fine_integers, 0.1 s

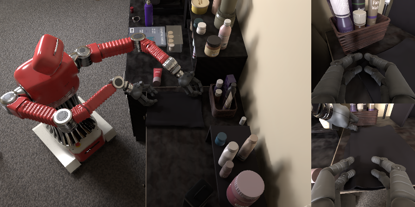R 612 347 32, 64 56 -53, 66 -75 0, 41, tips 18 -29 147, 18 28 147, -18 28 146, -18 -28 147. L 774 556 32, 80 19 -57, 23 -97 0, 3, tips 19 10 146, 18 -10 146, -18 -10 147, -18 11 147. Camera 1248 -284 1300, -39 40 -83, 72 70 0
61164,34687,3240,-23250,-8707,-12944,4080,1842,-2852,14668,1842,2829,14667,-1842,2846,14636,-1842,-2842,14657,77433,55575,3243,-26679,-3120,-14063,333,1857,967,14648,1842,-967,14640,-1842,-989,14675,-1842,1101,14667

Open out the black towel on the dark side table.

61189,34760,3010,-23258,-8720,-12923,4058,1842,-2832,14664,1842,2803,14658,-1842,2898,14648,-1842,-2923,14585,77864,55807,3062,-26660,-3128,-14071,336,1857,961,14651,1842,-923,14641,-1842,-1148,14732,-1842,1181,14719
